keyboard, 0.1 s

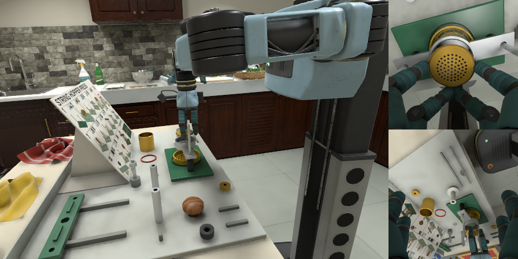R -30 125 974, -8 97 -25, 95 0 -30, 112, tips 18 -66 131, 19 66 131, -19 66 131, -19 -66 131. L -25 248 684, 2 100 0, 2 -1 100, 50, tips 18 31 131, 19 -35 131, -19 -5 131, -19 6 131. Base. Camera 377, -1 34 94, 100 4 0

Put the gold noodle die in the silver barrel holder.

L> d1 f2 w1 x15
